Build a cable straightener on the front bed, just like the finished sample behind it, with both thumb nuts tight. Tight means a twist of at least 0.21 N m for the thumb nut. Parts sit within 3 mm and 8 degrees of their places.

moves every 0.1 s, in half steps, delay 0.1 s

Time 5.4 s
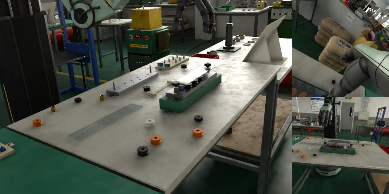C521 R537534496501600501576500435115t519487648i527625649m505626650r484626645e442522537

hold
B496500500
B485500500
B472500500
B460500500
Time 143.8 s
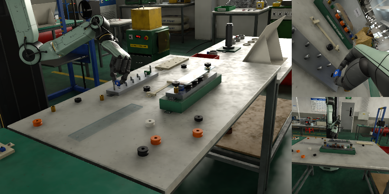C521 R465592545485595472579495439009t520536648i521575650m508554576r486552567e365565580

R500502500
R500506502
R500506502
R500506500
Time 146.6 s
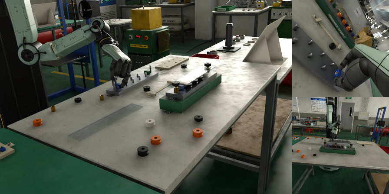C521 R465596545485595472579495439012t519534648i521578650m508554576r486552567e364565580

R500488500t500494500i499506499m500500502r500498506
R500482500t500496501i499505500m500498509r500497508
R500480498t500498500m500498509r500497508
Rm500499509r500499506
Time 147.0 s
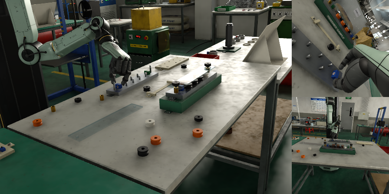C521 R465593545485595472579495439020t519529649i520584650m508552581r486549574e365565580

R500498500m499501506r500500504
Rm499500503
Rm500500502
R502498500t500498501i500502500m500500501r500500501
R512490499500494500500t500495501i499504500
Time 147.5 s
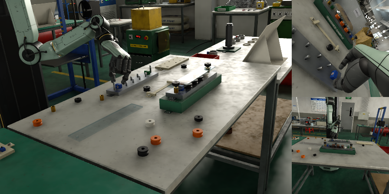C521 R465592545485595472579495439020t519528648i520584650m508552589r486548579e365565580

R526482497500488500500t500496500
R538478498500480500500
R544480497498474500500i500501500
R540488497498470498500
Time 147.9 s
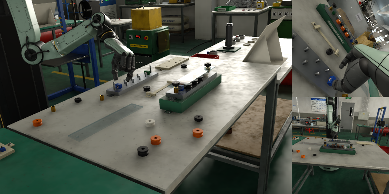C521 R470589545487595471584495447026t519524649i519588650m508552589r486548580e369564580

R536496498500468498500
R532502498500468498500
R532502498500470498500
R534502500500470498500
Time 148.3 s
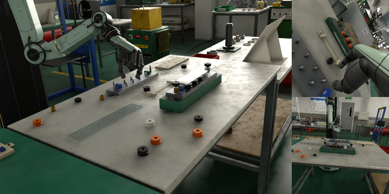C521 R479587544495594468595494468027t519524648i519588650m508552589r486548580e372564579

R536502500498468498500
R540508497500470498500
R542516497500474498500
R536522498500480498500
